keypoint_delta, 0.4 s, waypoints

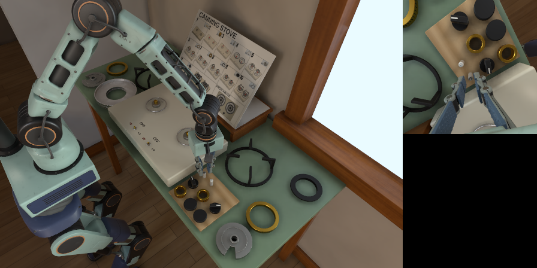R 19 833 575, 0 100 0, -94 0 -35, 22. Base. Camera 895, 1 75 66, 100 -1 0

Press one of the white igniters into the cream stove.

R498516500481499493520499508 B500500500
